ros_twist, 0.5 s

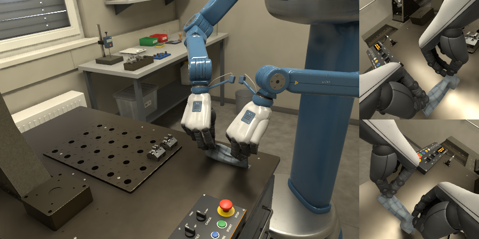R 524 223 54, -24 -13 -96, 54 81 -25, 0, tips 25 64 172, 34 81 177, 8 75 175, -15 61 79, -31 59 72. L 439 319 57, -16 -22 -96, -87 -43 24, 0, tips 22 -62 176, 37 -66 177, 9 -73 179, -14 -61 79, -31 -60 72. Camera 784 1075 612, -15 -88 -45, -98 21 -7

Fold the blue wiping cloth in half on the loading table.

right_twist: {linear: {x: 0.035, y: 0.031, z: -0.043}, angular: {x: -0.13, y: 0.15, z: 0.01}}
right_gripper: {position: 0.000}
right_thumb: {thumb_x: 0.000, thumb_y: 0.000, thumb_z: 0.000}
right_index: {index_x: 0.000, index_y: 0.000, index_z: 0.000}
right_middle: {middle_x: 0.000, middle_y: 0.000, middle_z: 0.000}
right_ring: {ring_x: 0.000, ring_y: 0.000, ring_z: 0.000}
right_little: {little_x: 0.000, little_y: 0.000, little_z: 0.000}
left_twist: {linear: {x: 0.040, y: 0.037, z: -0.043}, angular: {x: -0.13, y: 0.15, z: 0.00}}
left_gripper: {position: 0.000}
left_thumb: {thumb_x: 0.000, thumb_y: 0.000, thumb_z: 0.000}
left_index: {index_x: 0.000, index_y: 0.000, index_z: 0.000}
left_middle: {middle_x: 0.000, middle_y: 0.000, middle_z: 0.000}
left_ring: {ring_x: 0.000, ring_y: 0.000, ring_z: 0.000}
left_little: {little_x: 0.000, little_y: 0.000, little_z: 0.000}
